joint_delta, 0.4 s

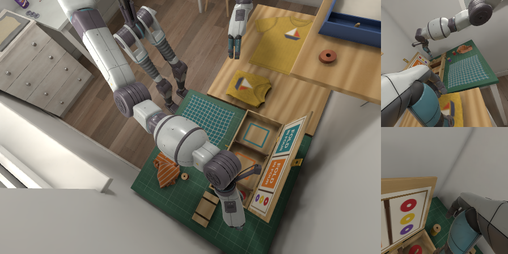R joints 67 22 -18 56 2 -76 53, 948 -457 927, 7 5 -100, 65 -76 1, 57, tips 21 6 153, 21 112 155, 9 54 93. L joints 51 46 -40 124 64 -70 -3, 564 82 1003, 4 -8 -100, -50 86 -9, 56, tips 21 -20 153, 30 -96 155, 6 -96 154. Torso joints 526. Base. Camera 878 -437 1666, -34 16 -93, 76 62 -17

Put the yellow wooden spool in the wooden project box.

R548511486389572597323478t500516500i500486500m500500500 L500500500500500500500501t500500500i500500500m500500500 B500500500
